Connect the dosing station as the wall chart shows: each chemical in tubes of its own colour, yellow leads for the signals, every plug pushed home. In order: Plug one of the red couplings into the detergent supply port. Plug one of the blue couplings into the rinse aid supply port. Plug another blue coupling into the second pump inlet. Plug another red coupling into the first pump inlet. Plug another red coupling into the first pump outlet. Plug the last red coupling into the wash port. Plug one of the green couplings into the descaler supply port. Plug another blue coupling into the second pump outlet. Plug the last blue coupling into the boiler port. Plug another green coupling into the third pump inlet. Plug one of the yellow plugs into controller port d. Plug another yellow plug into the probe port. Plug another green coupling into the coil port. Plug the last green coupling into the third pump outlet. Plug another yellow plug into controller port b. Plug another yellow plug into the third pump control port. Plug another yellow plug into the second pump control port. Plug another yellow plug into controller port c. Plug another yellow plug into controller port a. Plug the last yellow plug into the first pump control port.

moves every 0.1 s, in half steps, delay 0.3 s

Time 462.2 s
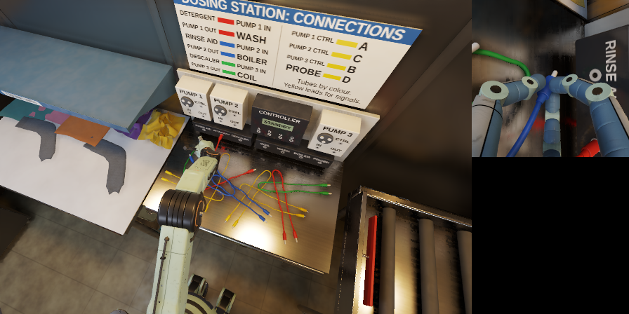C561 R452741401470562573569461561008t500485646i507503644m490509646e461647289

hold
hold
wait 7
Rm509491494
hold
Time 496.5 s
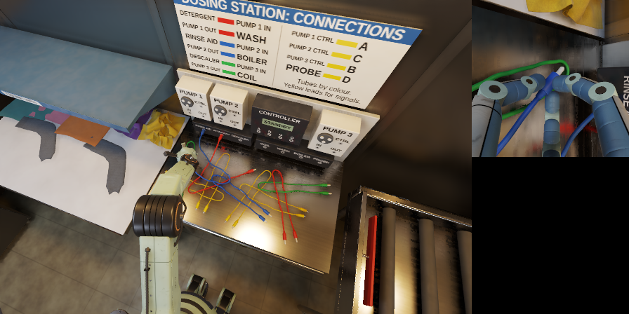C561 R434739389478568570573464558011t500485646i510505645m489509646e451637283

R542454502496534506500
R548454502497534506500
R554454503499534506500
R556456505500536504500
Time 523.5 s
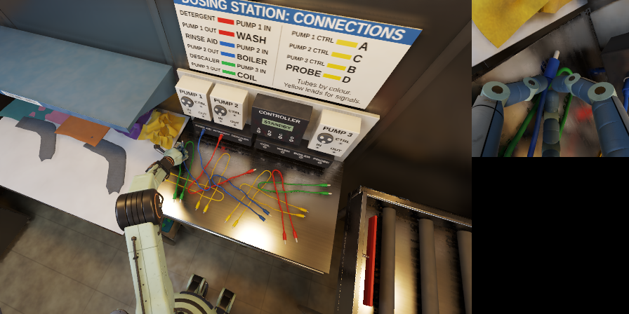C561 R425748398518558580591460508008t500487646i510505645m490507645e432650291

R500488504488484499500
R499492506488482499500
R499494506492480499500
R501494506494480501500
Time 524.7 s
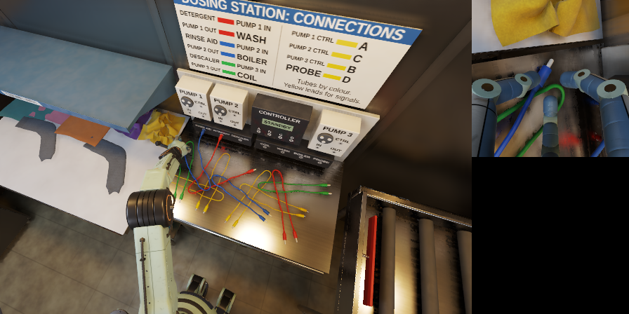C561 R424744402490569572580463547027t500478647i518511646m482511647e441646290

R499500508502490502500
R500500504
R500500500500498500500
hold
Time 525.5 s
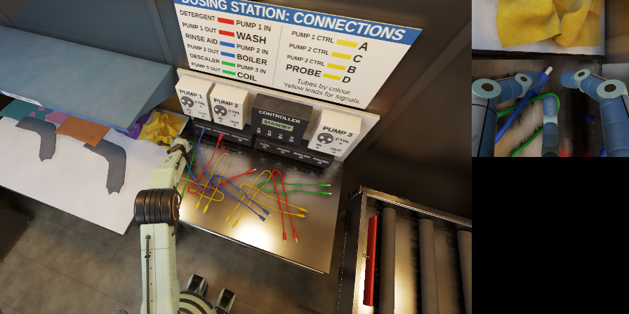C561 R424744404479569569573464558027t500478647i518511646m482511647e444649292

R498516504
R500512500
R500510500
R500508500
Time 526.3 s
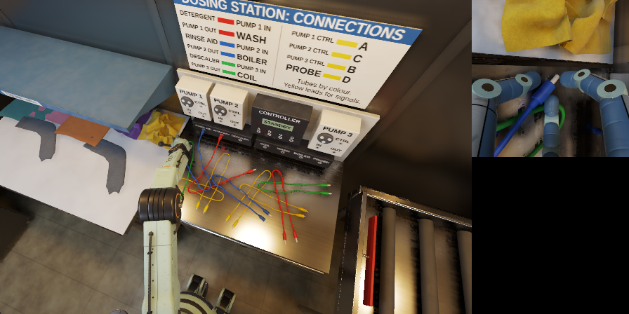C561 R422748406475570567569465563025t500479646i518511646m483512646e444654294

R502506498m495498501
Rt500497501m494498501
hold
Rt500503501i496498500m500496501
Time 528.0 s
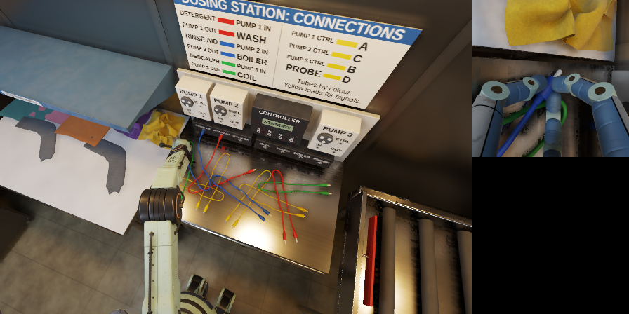C561 R423749405475570567569465563009t500487646i509505644m490510646e445653294

R500494498500504500500
R502490496500512500500i498499499m504493497
R503486494500520500500t500504498m503494497
R505486490502528500500
R505490486502532500500
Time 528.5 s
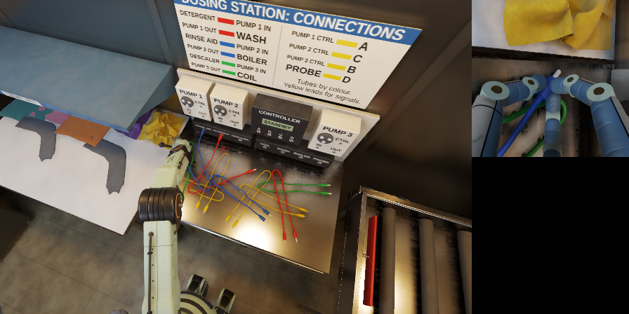C561 R423749405477570567571465561008t500486646i507504644m490510646e445653294

R507494485502532500500t500505498m504494497
R509498487504532500500m504494498
R507502487502532500500
R505504488500530498500
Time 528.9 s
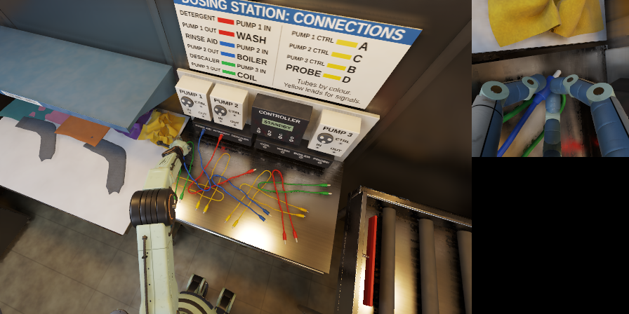C561 R425746403491569571582465545008t500486646i507504644m490510646e442649291

R505506492496526498500
R503508494494520499500
R500506496496512500500
hold
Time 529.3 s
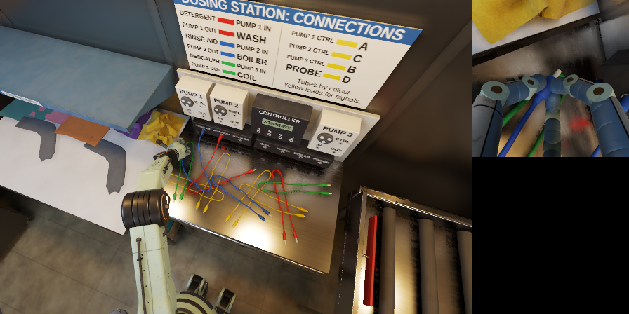C561 R427746401508569572590464524008t500486646i507504644m490510646e437647290

Ri500500501
hold
Rt500504499m503495498
R498500502t500501499i500500499m501498499
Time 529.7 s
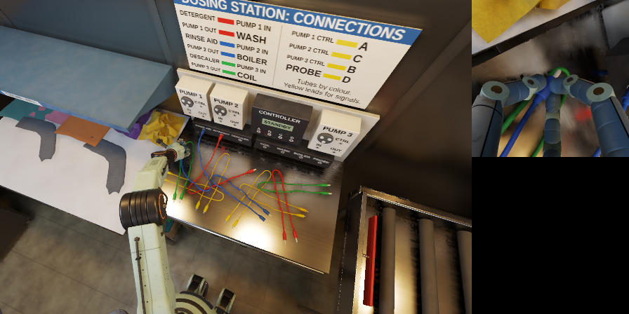C561 R427747400513570570592465518008t500486646i507504644m490510646e435648290

R496502502t500499500i501500499m499500500
R498504500504500498500
R500506498508500499500
R500508498512500499500
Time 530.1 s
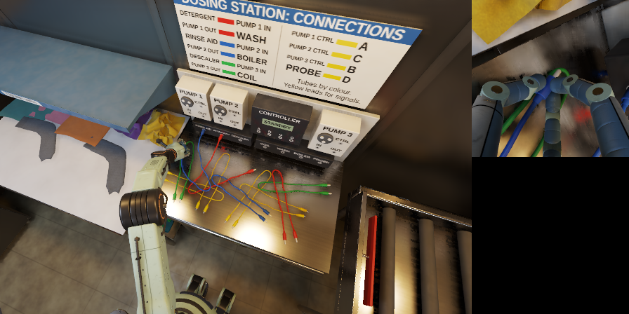C561 R427747400513570570592465518009t500485647i507504644m489510646e435649290

R500508498514500499500
R498508498512500499500
R496508498510500499500i499500500
hold
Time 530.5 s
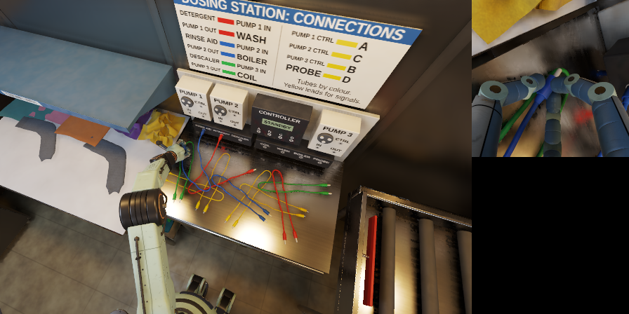C561 R427748400514565575591462516011t500485647i509504644m489511647e435649291

R498506500502500500500
Ri498499499
Ri498498499m500498500
Rt500502500i504501502m498495500
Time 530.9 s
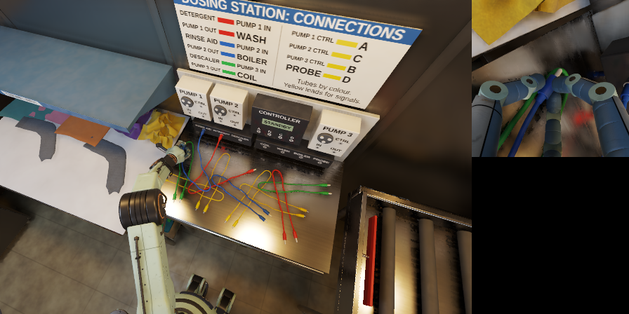C561 R427749400514560579591461513012t500485647i509505644m489511647e434650291

Rt500503499i501500501m502494498
Rt500507497i496498499m507492496
Rt500507497i494497497m508491495
hold
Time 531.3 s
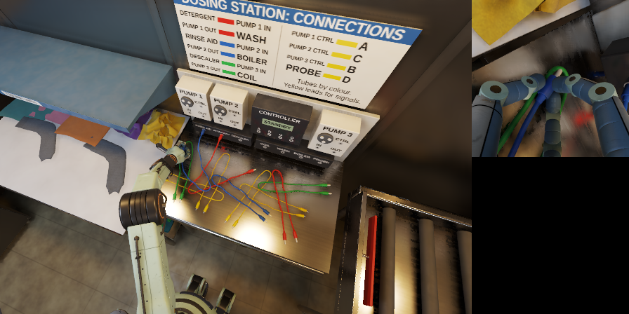C561 R427749400514560579591461513012t500485647i510506645m488511647e434650291

R500504500
hold
hold
R500496502498502502500
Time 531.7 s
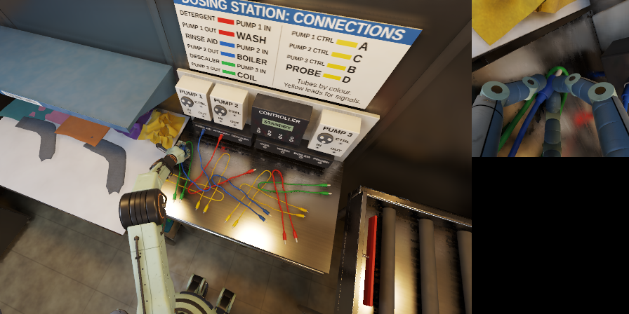C561 R427749400514560579591461513010t500486646i509505645m489510646e434650291

R502488502496502506500
R504478500493504509500t500505498i498499499m504493497
R510468499493506513500t500504499i500500501m503494498
R522454498492506519500
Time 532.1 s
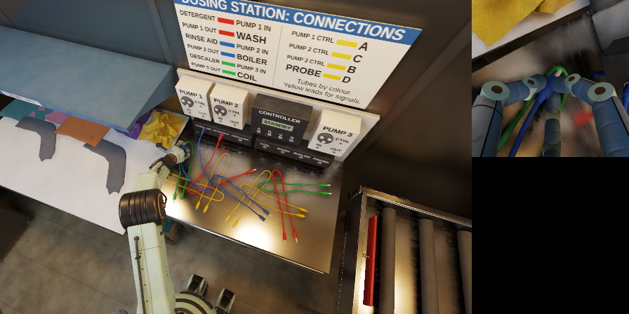C561 R427748400514561578592462513009t500486646i508505644m489510646e434650291

R537444495494506526500t500504498m503495498
R551436492497508530500
R561436489499508532500
R567440488501508530500
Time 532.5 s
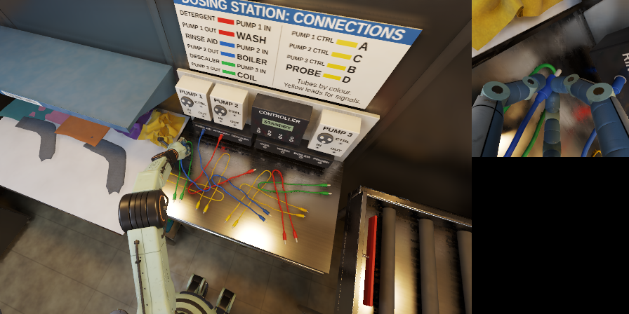C561 R430740400509566574596475511010t500486647i508505645m489510647e437645288

R571446486504510528500
R573448488504510528500
R573454490504510526500
R577454495506508529500
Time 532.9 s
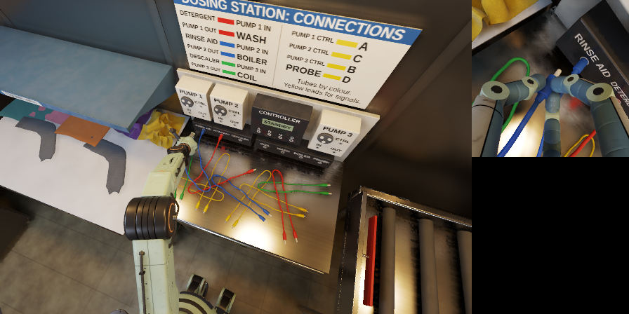C561 R443727397499567574600497504010t500485647i508505645m489510647e447635281

R577458497506508529500
R572460502510508527500
R564464505516506527500
R551476510520506524500
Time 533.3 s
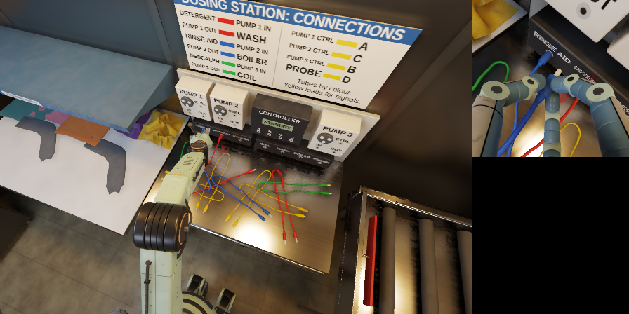C561 R459716396490562577598519498010t500485647i508505645m489510647e457629275

R539486511521508518500
R525492512519508516500t500503499i499500499
R515496511517508511500
R509500509513506507500
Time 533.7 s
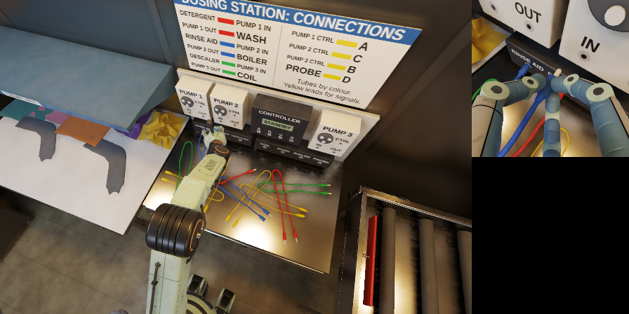C561 R472709397483550585593538496010t500486647i508505645m489510647e464629273

R505500506510504505500
hold
hold
hold
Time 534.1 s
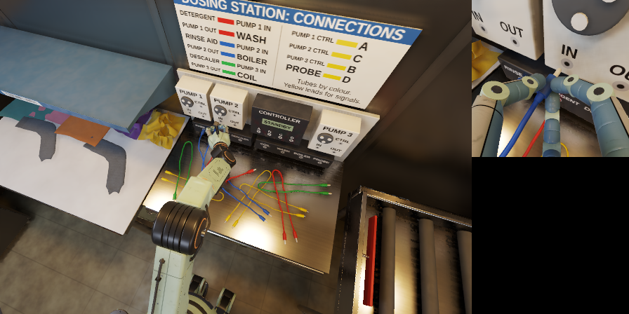C561 R475708400484539591589545496010t500485647i508505644m489510647e466631275

hold
hold
hold
Ri501500500m503496498
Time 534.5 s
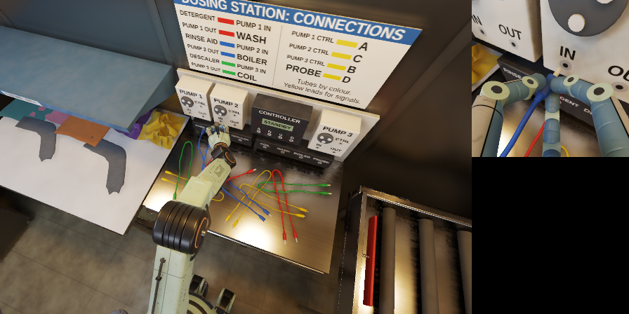C561 R475708400485538591589546496009t500485647i508505644m489509647e467632275

hold
hold
hold
hold
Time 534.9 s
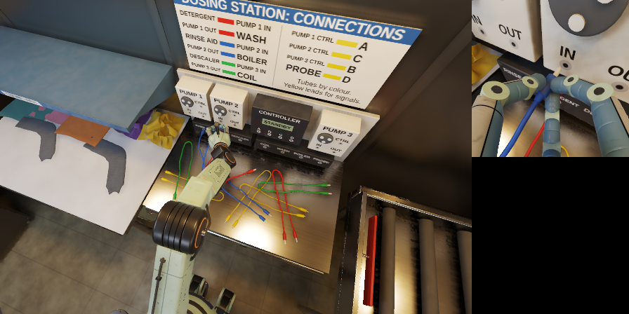C561 R475708400485538591589546496009t500485647i508505644m489509646e467632275

R504498504492494505500
R509494507481490508500
R513494507479490506500
R511496507484490505500
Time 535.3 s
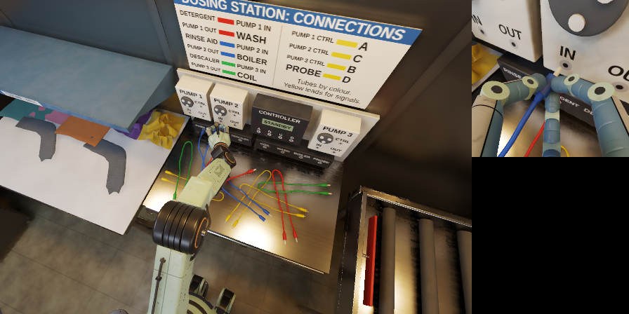C561 R475708400484538591589546496010t500485647i509505644m489509646e467632275

R508498505490494503500
R504500504t500499501i503502503m497500502
R502500504m497501502
R501502506
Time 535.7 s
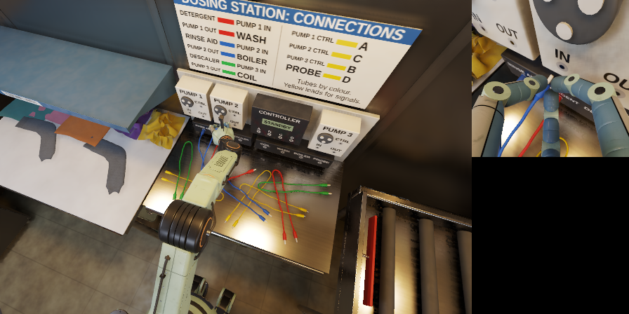C561 R477707401475549584587550497005t500488646i509505644m492506645e469634277

R503502508
R503500508
R503500508
R501500506
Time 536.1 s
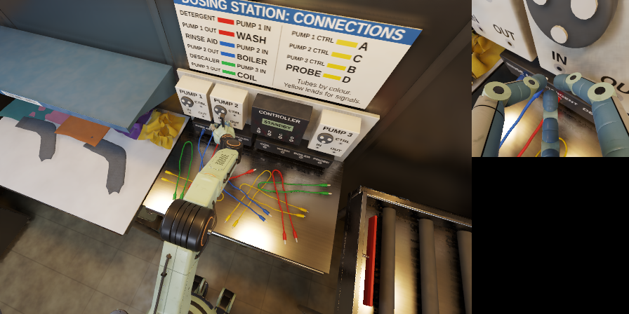C561 R478707403475550583587550496010t500487647i511507647m489506647e470635277

R502500504
hold
hold
hold
